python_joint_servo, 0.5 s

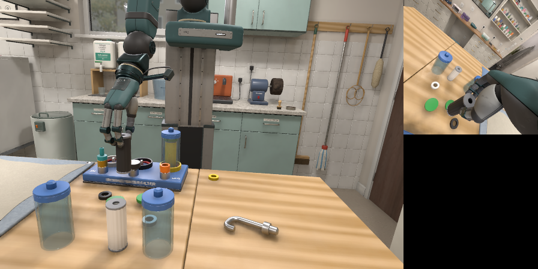R joints 19 66 100 -23 0, 592 -168 163, -1 0 -100, 95 -33 -1, 27, tips 15 25 124, 22 67 125, 4 67 125. Torso joints 980. Base. Camera 1137 -35 325, -96 9 -26, 8 100 5
arm.servo_j([0.333, 1.152, 1.748, -0.395, -0.002])
arm.gripper.move(0.027)
arm.move_thumb(0.015, 0.025, 0.124)
arm.move_index(0.022, 0.067, 0.125)
arm.move_middle(0.004, 0.067, 0.125)
torso.move(0.980)
base.move(0.000, 0.000, 0.000)

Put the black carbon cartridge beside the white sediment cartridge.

arm.servo_j([0.299, 1.430, 1.232, -0.165, 0.000])
arm.gripper.move(0.012)
arm.move_thumb(0.016, 0.037, 0.121)
arm.move_index(0.021, 0.058, 0.123)
arm.move_middle(0.004, 0.064, 0.124)
